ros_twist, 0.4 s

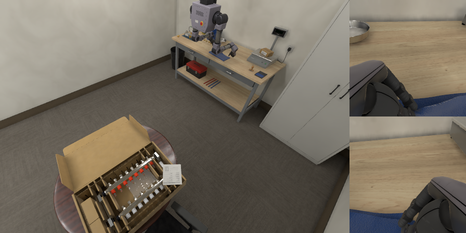R 466 -156 218, -6 62 -78, 96 -17 -21, 0, tips 11 42 123, 21 50 126, 5 44 74, -11 40 66, -27 38 59. L 480 137 219, -13 -61 -78, -97 -7 22, 0, tips 11 -40 125, 21 -51 126, 5 -45 63, -12 -43 57, -28 -40 51. Base. Camera -1493 -1449 1338, 39 53 -75, 81 -59 1

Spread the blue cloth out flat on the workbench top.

right_twist: {linear: {x: 0.010, y: 0.014, z: -0.019}, angular: {x: 0.00, y: -0.04, z: 0.00}}
right_gripper: {position: 0.004}
right_thumb: {thumb_x: 0.000, thumb_y: -0.034, thumb_z: 0.001}
right_index: {index_x: 0.005, index_y: 0.030, index_z: 0.003}
right_middle: {middle_x: 0.000, middle_y: -0.001, middle_z: -0.001}
right_ring: {ring_x: 0.000, ring_y: 0.001, ring_z: -0.001}
right_little: {little_x: 0.000, little_y: 0.001, little_z: -0.002}
left_twist: {linear: {x: 0.000, y: 0.000, z: 0.000}, angular: {x: 0.00, y: 0.00, z: 0.00}}
left_gripper: {position: 0.000}
left_thumb: {thumb_x: 0.000, thumb_y: 0.000, thumb_z: 0.000}
left_index: {index_x: 0.000, index_y: 0.000, index_z: 0.000}
left_middle: {middle_x: 0.000, middle_y: 0.000, middle_z: 0.000}
left_ring: {ring_x: 0.000, ring_y: 0.000, ring_z: 0.000}
left_little: {little_x: 0.000, little_y: 0.000, little_z: 0.000}
cmd_vel: {linear: {x: 0.000, y: 0.000}, angular: {z: 0.000}}
